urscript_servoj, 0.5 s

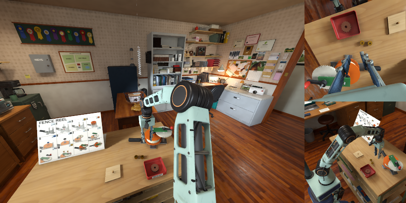R joints 38 33 38 93 -22 62 12, 538 -98 155, 0 0 -100, 11 99 0, 39. Torso joints 330. Camera 4 98 683, 84 -37 -39, -40 -92 0
servoj([0.6622, 0.5736, 0.6559, 1.6232, -0.3870, 1.0774, 0.2153])
rq_move(183)
set_torso([0.330])

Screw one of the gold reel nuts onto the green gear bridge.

servoj([0.6471, 0.6098, 0.7092, 1.7311, -0.4711, 0.9760, -0.0150])
